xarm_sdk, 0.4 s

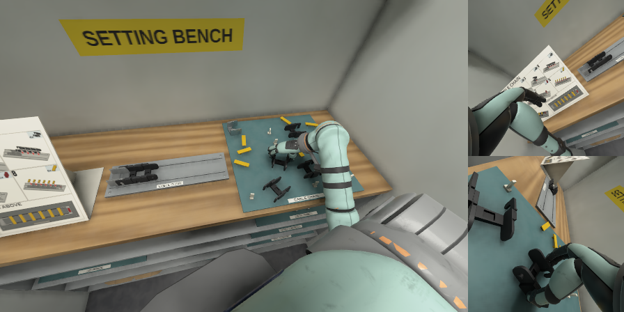R 362 -404 34, 18 -18 -97, 71 70 0, 53, tips 13 7 105, 18 72 105, 4 73 106. L 322 340 264, -1 0 -100, -100 -1 1, 81, tips 13 10 103, 18 -89 104, 3 -90 105. Base. Head -29 47. Camera 106 -38 541, 53 -33 -78, -48 -87 4
right.set_servo_cartesian([362.5, -403.6, 33.7, 180.0, 15.1, 134.8])
right.set_gripper_position(561)
right.move_thumb(13.0, 6.7, 104.6)
right.move_index(17.8, 72.1, 105.4)
right.move_middle(3.8, 72.9, 105.6)
left.set_servo_cartesian([322.2, 339.8, 264.4, 179.6, 0.2, -89.4])
left.set_gripper_position(850)
left.move_thumb(12.7, 10.3, 103.3)
left.move_index(17.8, -89.0, 104.3)
left.move_middle(3.5, -89.5, 105.2)
base.move(0.0, 0.0, 0.0)
head.move(-29.0, 47.1)

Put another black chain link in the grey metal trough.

right.set_servo_cartesian([362.0, -403.7, 45.8, 179.9, 15.1, 134.8])
right.set_gripper_position(380)
right.move_thumb(15.8, 42.2, 95.7)
right.move_index(16.9, 46.6, 100.4)
right.move_middle(3.8, 59.5, 102.4)
left.set_servo_cartesian([322.1, 339.7, 264.5, 179.6, 0.2, -89.4])
